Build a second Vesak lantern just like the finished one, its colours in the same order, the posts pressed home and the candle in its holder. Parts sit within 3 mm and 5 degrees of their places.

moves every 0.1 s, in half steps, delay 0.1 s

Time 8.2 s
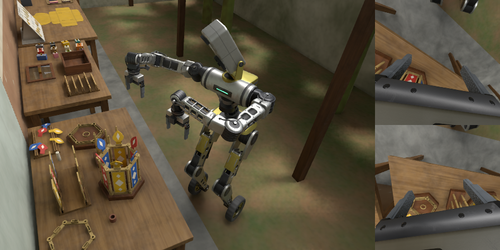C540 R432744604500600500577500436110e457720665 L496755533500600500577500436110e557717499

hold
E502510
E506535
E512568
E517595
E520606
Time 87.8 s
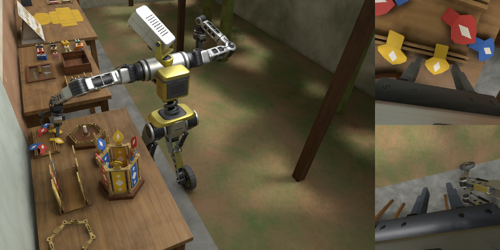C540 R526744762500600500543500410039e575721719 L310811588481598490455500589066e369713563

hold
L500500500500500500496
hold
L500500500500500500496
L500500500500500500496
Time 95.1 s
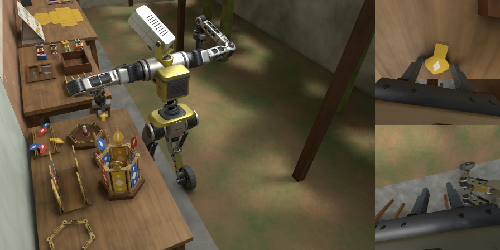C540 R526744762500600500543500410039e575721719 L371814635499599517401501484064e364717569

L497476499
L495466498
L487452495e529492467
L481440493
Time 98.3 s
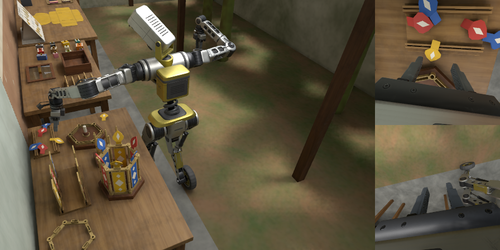C540 R526744762500600500543500410039e575721719 L318791572484597481474514596064e384707551

L500534476498506501500
L506534484
L507526490
L503516492
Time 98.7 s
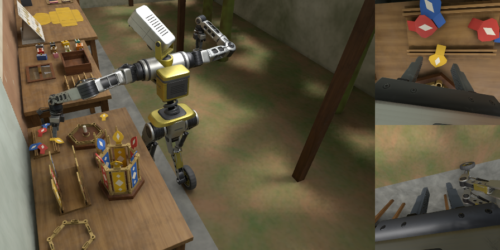C540 R526744762500600500543500410039e575721719 L319798567483597481478515596064e384707551

hold
hold
hold
L501504502
L503510501501500502503
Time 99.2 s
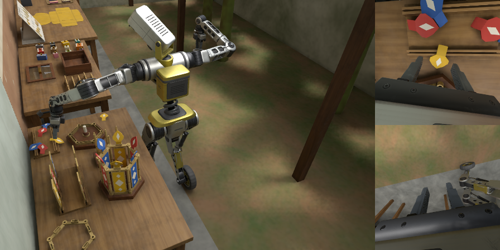C540 R526744762500600500543500410039e575721719 L319799567483597481478515596064e384708551

L504518500499500503500
L504524500500500504497
L505530502500500504500
L504532500499500503500
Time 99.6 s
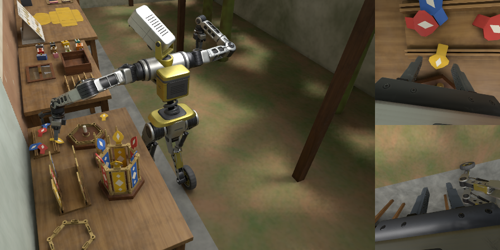C540 R526744762500600500543500410039e575721719 L320802567481596481478515596062e383708552

L503528501
L502522499
L502518499501500502500
L500516500
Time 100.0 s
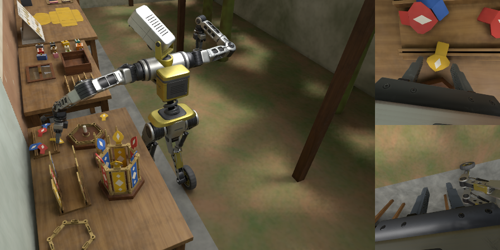C540 R526744762500600500543500410039e575721719 L320808567480596480478515596062e381709553

L498512501
L498508501
hold
hold
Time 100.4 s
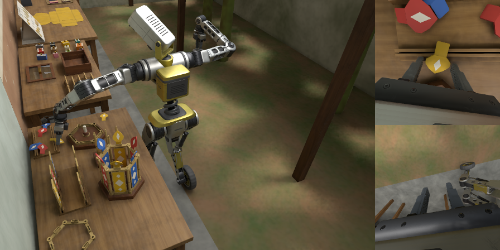C540 R526744762500600500543500410039e575721719 L320811567479596481478514596062e380710554

hold
L500500500500500500496
hold
L500500500500500500496
hold
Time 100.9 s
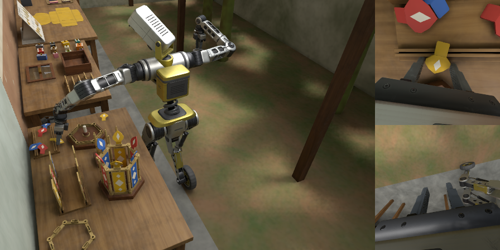C540 R526744762500600500543500410039e575721719 L320811567479596481478514596058e380710554

L502500499500500500496
hold
L500500500500500500496
L500500500500500500505
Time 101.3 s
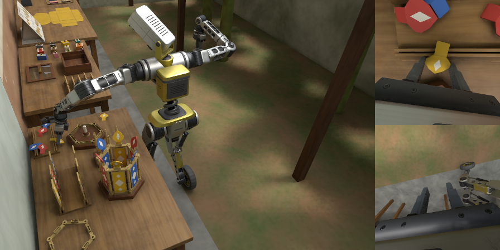C540 R526744762500600500543500410039e575721719 L320811567479596481478514596053e380710554

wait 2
L500494500
L500488500
L500480500
L499472503
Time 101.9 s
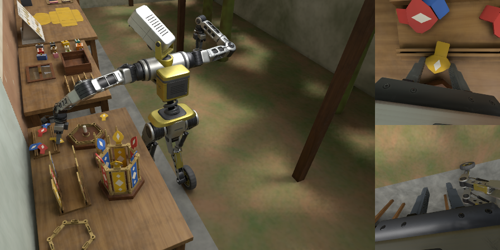C540 R526744762500600500543500410039e575721719 L320810567479596481478514596053e380710553

L501466502e517494490
L500460500
L500462500
L500466500
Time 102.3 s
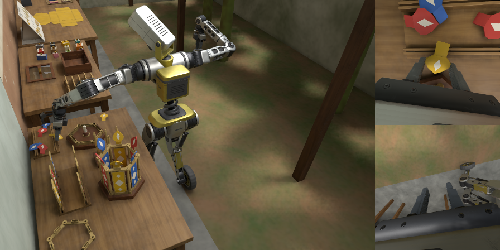C540 R526744762500600500543500410039e575721719 L320802567479596481478514596053e384708551

L500478500
L500486500
L500494500
hold
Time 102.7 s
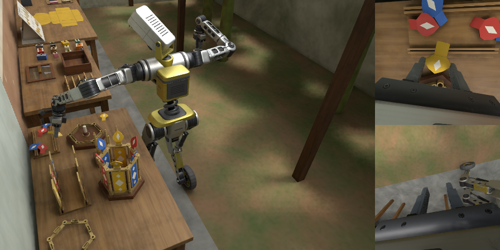C540 R526744762500600500543500410039e575721719 L320797567479596481478514596053e386706550

hold
L502500504500498500500
L504500509502494499500
L512500521504486498500
L516500530505478497500
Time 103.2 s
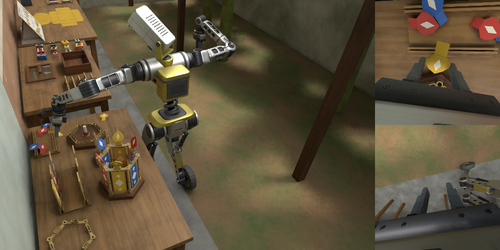C540 R526744762500600500543500410039e575721719 L321797568480596481476514596053e386706550

L519500537508472498500e496510500
L522500543510470498500
L525502544512468497500
L525502544511468495500
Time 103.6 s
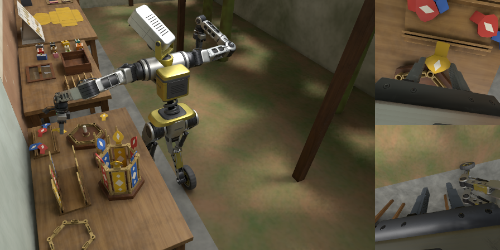C540 R526744762500600500543500410039e575720719 L325797575485597483458509590053e385707551

L523500545510468498500
L523500545510468498500
L525500544510468498500
L525500544509468496500
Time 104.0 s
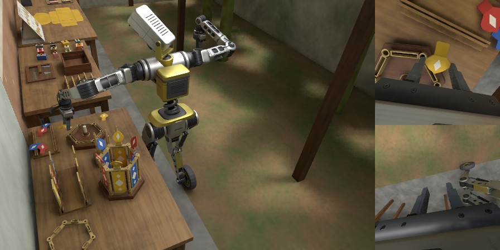C540 R526744762500600500543500410039e575720719 L330798585490599487438504578053e383708551

L523502545509468496500e493512503
L523502545512468497500
L523500545510468498500
L523498545510468498500
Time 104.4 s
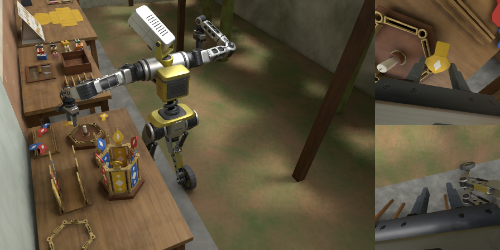C540 R526744762500600500543500410039e575721719 L335798594495600493421501562053e382710552

L523500545510468498500
L523500545512468497500
L525500544512468497500
L523500545509468496500
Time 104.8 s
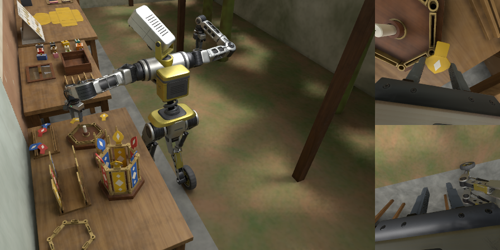C540 R526744762500600500543500410039e575721719 L340798604498600499409498541053e381711553

L524500546509468496500e491514504
Re500500500 L522500547510468498500
L521500545510468498500
L521502545510468498500
